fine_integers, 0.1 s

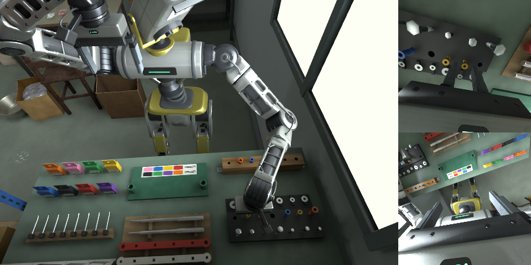R 275 -51 545, 0 0 -100, 0 -100 0, 110. L 478 317 75, 0 0 -100, 11 -99 0, 32. Base. Camera 715 207 881, -58 -9 -81, -7 100 -6
27485,-5107,54463,-31412,13,10,11000,47773,31675,7531,-31367,-1714,-1,3196,0,0,0

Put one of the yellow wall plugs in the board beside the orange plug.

27486,-5109,54443,-31412,13,9,11000,47716,31610,6639,-31367,-1714,4,3195,-8,-4,-1
